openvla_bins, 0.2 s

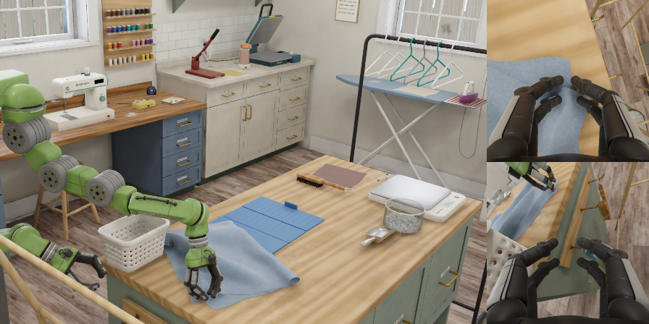R -449 363 1740, 82 54 20, -33 73 -59, 28, tips 19 -22 146, 18 22 147, -18 22 147, -18 -22 147. L -112 402 1719, 15 99 7, -86 16 -48, 10, tips 18 11 147, 18 -14 147, -18 -17 147, -18 23 146. Camera 1924, 5 -93 -36

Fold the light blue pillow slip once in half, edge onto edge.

128 128 128 128 128 128 57 128 128 128 128 128 128 128 128 128 128 128 128 129 128 128 128 128 128 2 128 126 128 128 130 128 128 131 128 128 125 128
